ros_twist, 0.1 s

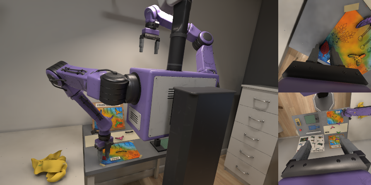R 355 -48 643, 0 0 -100, 0 100 0, 94. L 302 220 13, 0 1 -100, 38 -93 -1, 37. Base. Camera -390 379 560, 87 -45 -21, -44 -89 8

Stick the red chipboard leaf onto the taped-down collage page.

right_twist: {linear: {x: 0.000, y: 0.000, z: 0.000}, angular: {x: 0.00, y: 0.00, z: 0.00}}
right_gripper: {position: 0.094}
left_twist: {linear: {x: 0.000, y: 0.000, z: 0.000}, angular: {x: 0.00, y: 0.00, z: 0.00}}
left_gripper: {position: 0.019}
cmd_vel: {linear: {x: 0.000, y: 0.000}, angular: {z: 0.00}}
